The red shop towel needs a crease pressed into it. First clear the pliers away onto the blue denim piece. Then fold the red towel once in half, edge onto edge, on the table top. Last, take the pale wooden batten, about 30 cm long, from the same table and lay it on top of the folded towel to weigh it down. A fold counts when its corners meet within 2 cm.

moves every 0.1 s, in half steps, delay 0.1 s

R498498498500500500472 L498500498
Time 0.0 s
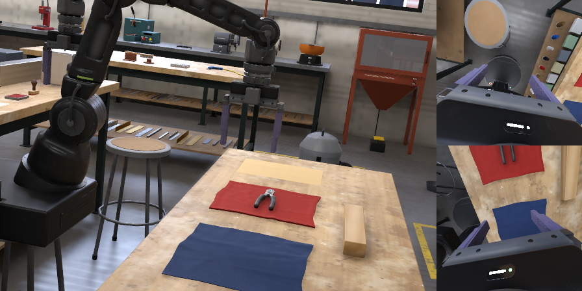C512 R526576604500600500598500480110e445491589 L398565682500600500598500480110e333490629

R501502506
R504510518
R511524537 L498498500
R518540556500502500500
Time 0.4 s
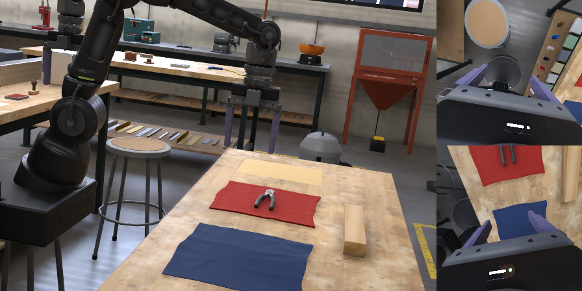C512 R528579608500600500598500480087e448491589 L398565682500600500598500480110e333490629

R526548569
R526552575500502498500
R526552575502502498500
R526552575502502500500
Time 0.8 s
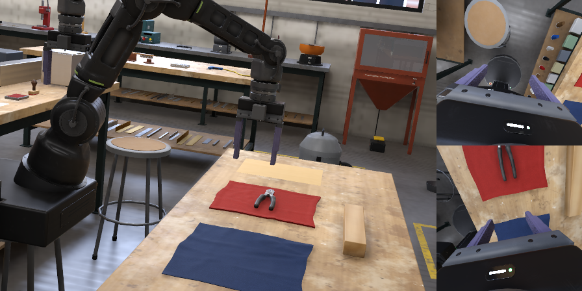C512 R534591624500600500598500478082e461496590 L398565682500600500598500480110e333490629

R527552577502502500500
R527552577502502498500
R526552575500502498500
R526552575500502498500
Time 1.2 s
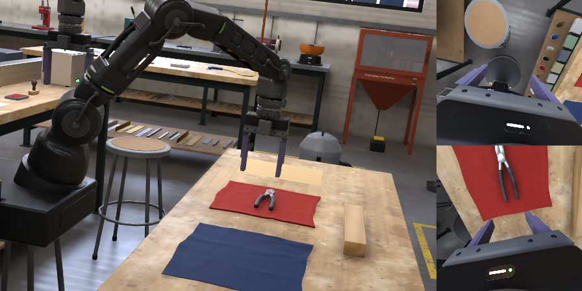C512 R540603641499600499597501477082e476506596 L398565683500600500598500480110e333490629

R524552571502502498500
R523548563502502498500
R522546560502502498500e543554532
R522546558502502498500
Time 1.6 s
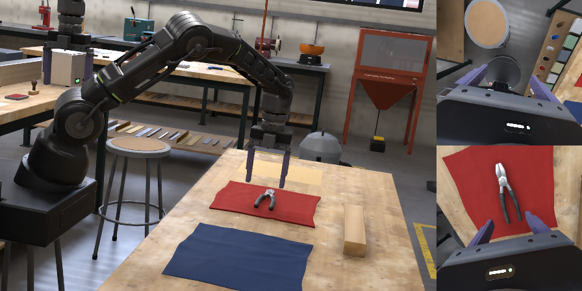C512 R545613655499600500597501475082e484515602 L398565683500600500598500480110e333490629

R519538548502502498500
R511526535
R504514518
hold
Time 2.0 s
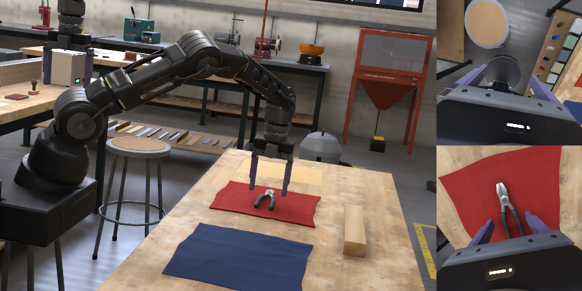C512 R549621665500600500597500474082e491526610 L398565683500600500598500480110e332490629

R500498500
hold
hold
R498498498
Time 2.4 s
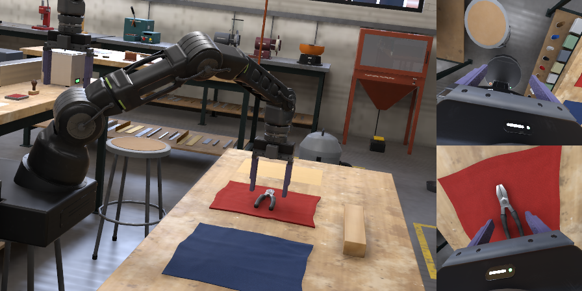C512 R549621665500600500597500474082e491526610 L398565683500600500598500480110e333490629

R499502496500498500500
R499504494500496500500
R499504494500494500500
R499504496500494500500
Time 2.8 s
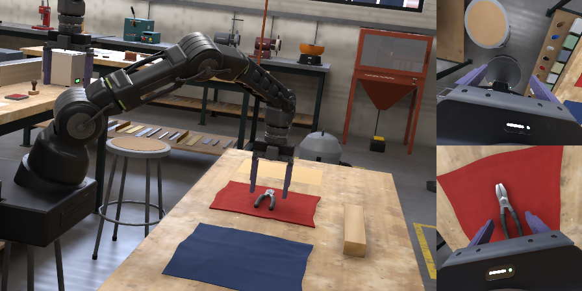C512 R549622664500600500597500477082e491526609 L398565683500600500598500480110e333490629

R499504496500494500500
R499504496
R499506496
R497510496
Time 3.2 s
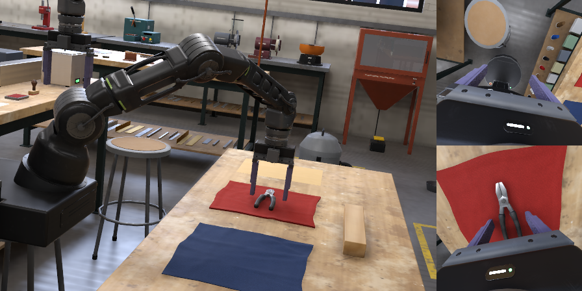C512 R549624664500600500598500480082e491527609 L398565683500600500598500480110e333490629

R498510498
R498508498
R498508500
R498510498
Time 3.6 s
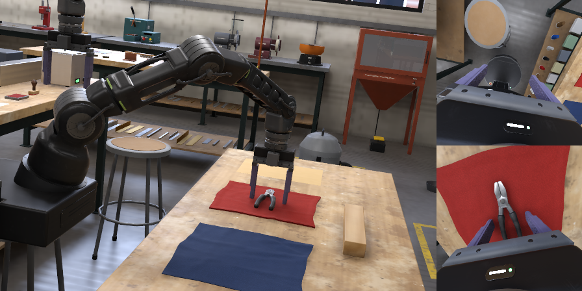C512 R550627664500600500598500480082e492528610 L398565683500600500598500480110e333490629

R498510498
R498498498
hold
hold
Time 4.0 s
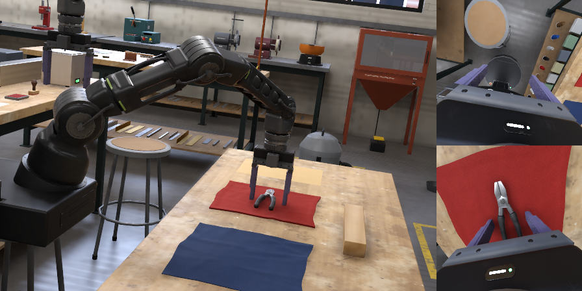C512 R550627664500600500598500480082e492528610 L398565683500600500598500480110e333490629

hold
hold
hold
R498494498
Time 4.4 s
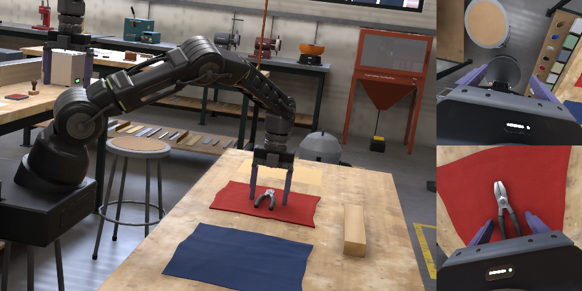C512 R550627664500600500598500480082e492528610 L398565683500600500598500480110e333490629

R498492498500500500490
R498494498500500500490
R498494500500500500490
hold
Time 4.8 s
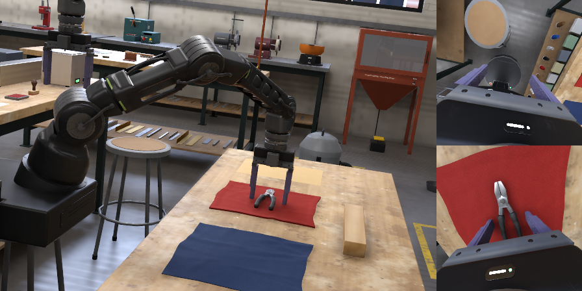C512 R550626664500600500598500480082e492528610 L398565683500600500598500480110e333490629

R498498498500500500460
R498498498500500500460
R498498498500500500460
R498498498500500498460
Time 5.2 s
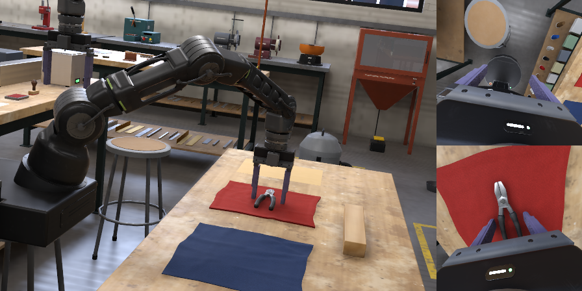C512 R549626664500600500598500480064e492528610 L398565683500600500598500480110e333490629

R498498498500500498460
R498496498500500500460
R500496498500500500490
R500498498500500500490
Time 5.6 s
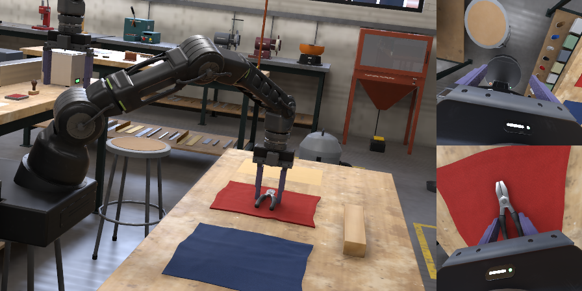C512 R549626664500600500598500480050e492528610 L398565683500600500598500480110e333490629

R498498498500500500490
hold
hold
hold
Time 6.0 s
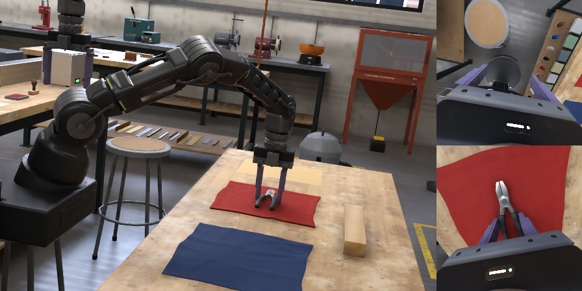C512 R549626664500600500598500480050e492528610 L398565683500600500598500480110e333490629

R498496498
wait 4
R498496498
R495494497
hold
hold
hold
R498480500
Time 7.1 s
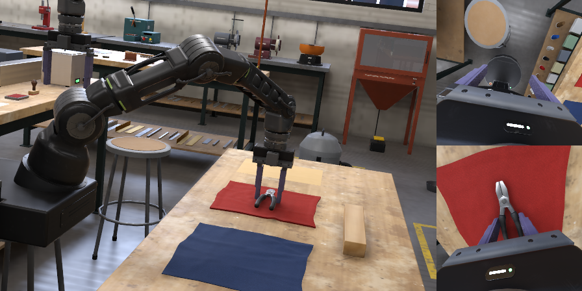C512 R549626664500600500598500480050e492527610 L398565683500600500598500480110e333490629

R497462496
R494442485
R491432467
R486446439
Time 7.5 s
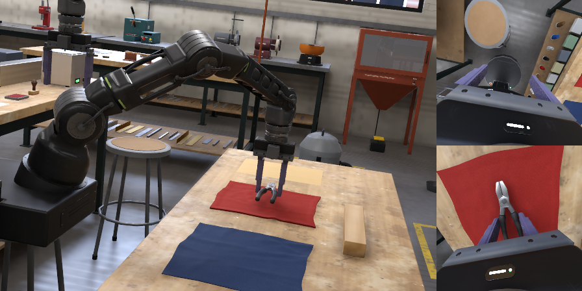C512 R549619662500600500598500480050e490524608 L398565683500600500598500480110e332490629

R478472414
R478488400
R476494400
R476498400
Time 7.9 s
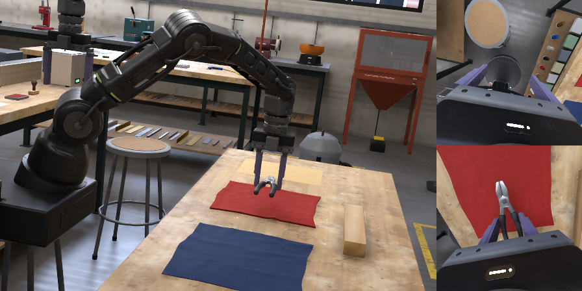C512 R545612643500600500598500480050e480510596 L398565682500600500598500480110e333490629

R476498400
R476496398
R476496398
R478496400500500500500
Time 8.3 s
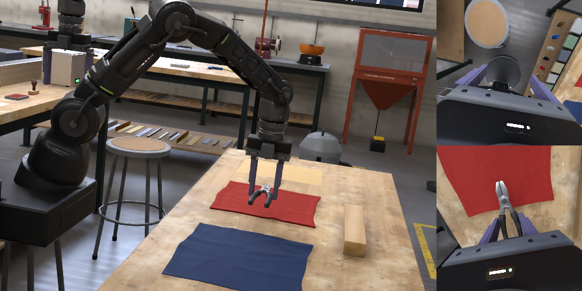C512 R541612624500600500598500480050e473504591 L398565683500600500598500480110e333490629

R478496400
R476498400
R476498400
R476496398
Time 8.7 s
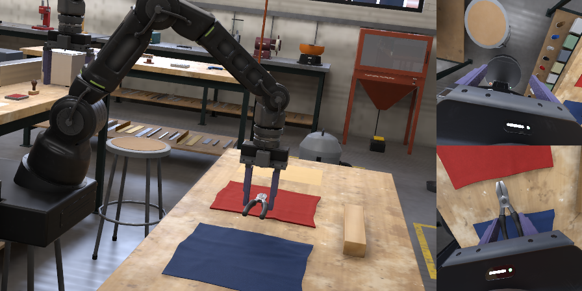C512 R536612602500600500598500480050e466499588 L398565682500600500598500480110e333490629

R478496398
R478498400
R477502404
R481520420
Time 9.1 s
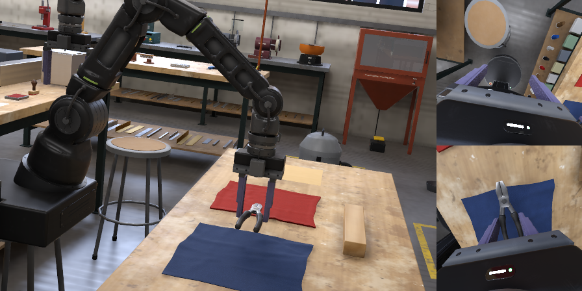C512 R531612577500600500598500480050e461497585 L398565682500600500598500480110e333490629

R486540439
R491552467
R496550488
R498538498
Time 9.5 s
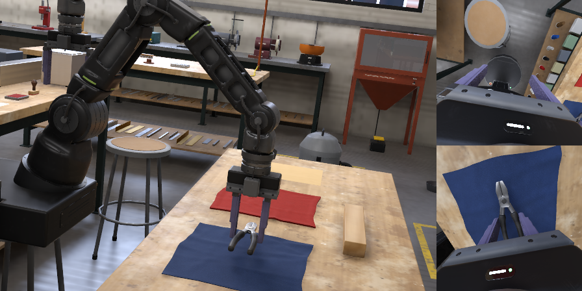C512 R529622566500600500598500480050e467500583 L398565682500600500598500480110e333490629

R498524500500500500526
R498510500
hold
hold
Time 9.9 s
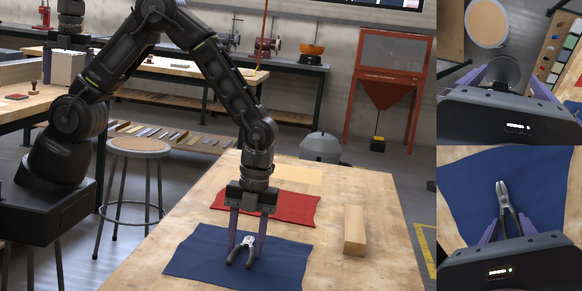C512 R529627566500600500598501480050e469502582 L398565682500600500598500480110e333490629

hold
hold
hold
hold
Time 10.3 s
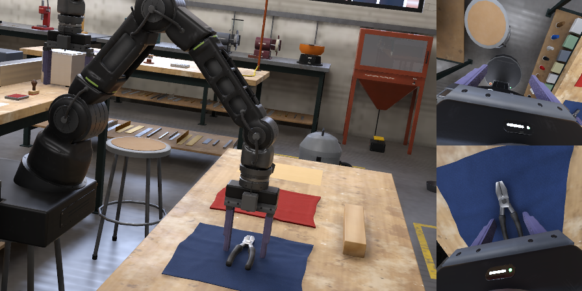C512 R529627566500600500598500480076e469502582 L398565682500600500598500480110e333490629

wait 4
R498500502
hold
hold
hold
R498488500 L511506494502504498460
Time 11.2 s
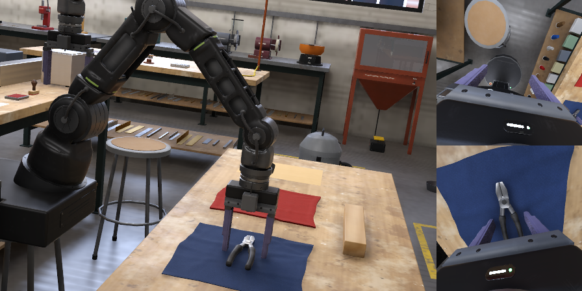C512 R529627566500600500598500480076e469502582 L398565682500600500598500480110e333490629

R498478500 L527514488503512495460
R500470502 L548522481505520493460
R503464506502500500500 L567530475507526489500
R508454511 L579536471508530487460
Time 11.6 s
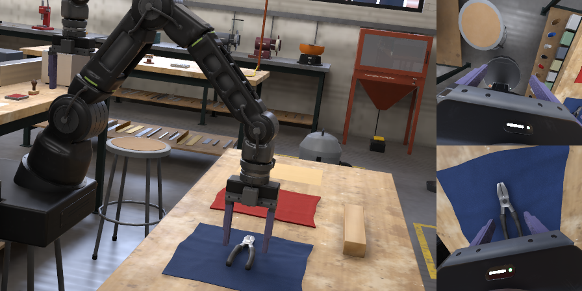C512 R529622567500600500598500480076e466500583 L406569679504600503595497469104e336491628

R510452517506500499460 L582538469510532486460
R520466532512500498460 L584538466510532486460
R530482542516500498460 L584538466508532485460
R535492552520500495500 L584538468508532485460
